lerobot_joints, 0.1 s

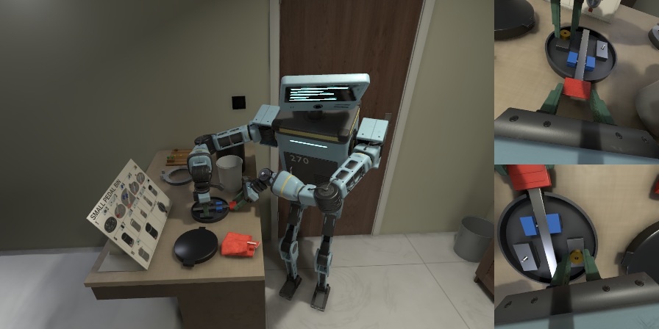R joints 85 59 -65 101 -102 95 86, 488 -357 928, 0 0 -100, 73 68 0, 23. L joints 91 -11 -100 96 25 -62 69, 365 -271 917, 45 -62 -64, -81 -58 0, 49. Torso joints 454. Base. Camera 1295 359 1773, -75 -44 -50, -49 87 -5
{"right_j1.pos": 85.2, "right_j2.pos": 59.1, "right_j3.pos": -65.3, "right_j4.pos": 100.7, "right_j5.pos": -102.3, "right_j6.pos": 94.6, "right_j7.pos": 85.5, "right_grip.pos": 21, "left_j1.pos": 91.3, "left_j2.pos": -11.5, "left_j3.pos": -99.8, "left_j4.pos": 96.0, "left_j5.pos": 24.6, "left_j6.pos": -61.7, "left_j7.pos": 68.7, "left_grip.pos": 44, "t1.pos": 453.8, "forward.pos": 0.0, "left.pos": 0.0, "turn_left.pos": 0.0}

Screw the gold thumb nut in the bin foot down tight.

{"right_j1.pos": 85.3, "right_j2.pos": 59.0, "right_j3.pos": -65.0, "right_j4.pos": 100.7, "right_j5.pos": -102.2, "right_j6.pos": 94.9, "right_j7.pos": 115.0, "right_grip.pos": 0, "left_j1.pos": 91.4, "left_j2.pos": -11.5, "left_j3.pos": -99.7, "left_j4.pos": 96.0, "left_j5.pos": 24.6, "left_j6.pos": -61.7, "left_j7.pos": 68.6, "left_grip.pos": 36, "t1.pos": 453.2, "forward.pos": 0.1, "left.pos": 0.1, "turn_left.pos": 0.0}
